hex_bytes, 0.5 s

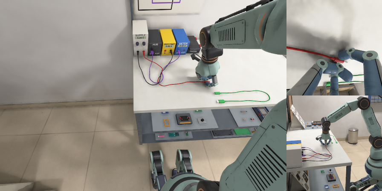R 315 451 376, 29 96 -2, 96 -29 -4, 26, tips 0 28 102, 16 9 133, -15 9 133. Base. Camera 451, 0 84 55, 100 0 0

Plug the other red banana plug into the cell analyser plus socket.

800800800800800800ED88008067E47667A578E89A7A578E800800800
